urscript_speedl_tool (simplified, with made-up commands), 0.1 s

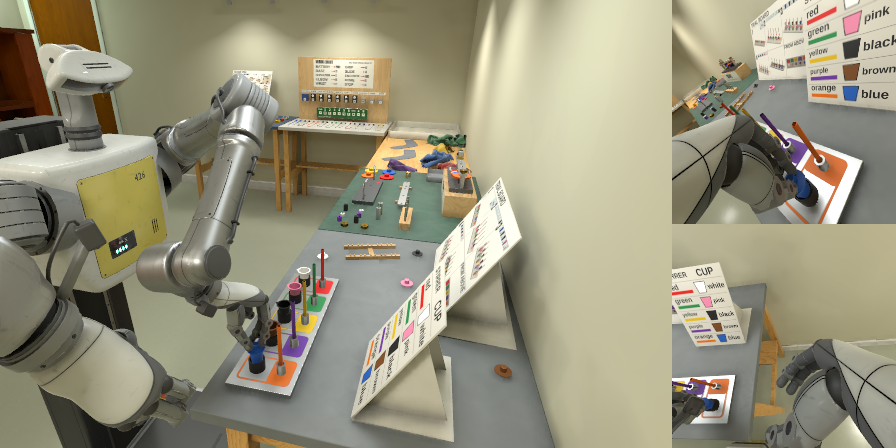R -210 357 354, -10 72 69, 77 50 -41, 47, tips 13 19 135, 26 83 135, 7 83 136, -11 44 71. L -151 502 583, 7 100 -2, -68 4 -73, 0, tips 17 -41 134, 26 -63 136, 7 -52 133, -11 -47 61. Base. Camera 579, 1 40 92, 100 -1 0

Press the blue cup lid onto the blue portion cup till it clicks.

right: speedl(in_tool([0.000, 0.000, 0.000, 0.00, 0.00, 0.00]), a=5)
right: rq_move(138)
right: set_thumb([0.000, 0.000, 0.000])
right: set_index([0.000, 0.000, 0.000])
right: set_middle([0.000, 0.000, 0.000])
right: set_ring([0.000, 0.000, 0.000])
left: speedl(in_tool([0.003, 0.001, 0.014, 0.00, 0.00, 0.00]), a=5)
left: rq_move(254)
left: set_thumb([0.000, 0.000, 0.000])
left: set_index([0.000, 0.000, 0.000])
left: set_middle([0.000, 0.000, 0.000])
left: set_ring([0.000, 0.000, 0.000])
set_base([0.000, 0.000, 0.00])
